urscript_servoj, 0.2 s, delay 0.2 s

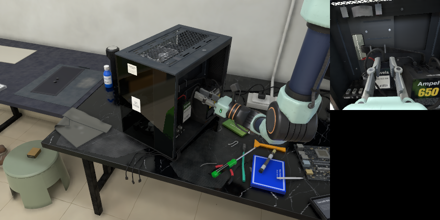R joints -42 -5 64 115 -67 53, 144 391 223, -16 98 13, 99 17 -3, 23. Torso joints 477. Base. Camera -587 -169 789, 57 59 -58, 73 -69 1
servoj([-0.7350, -0.0945, 1.1181, 2.0075, -1.1675, 0.9268])
rq_move(193)
set_torso([0.477])
set_base([0.000, 0.000, 0.0000])

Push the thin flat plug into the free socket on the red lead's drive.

servoj([-0.8290, -0.0355, 1.0382, 2.0777, -1.1033, 0.8654])
rq_move(238)
set_base([0.000, 0.000, -0.0001])
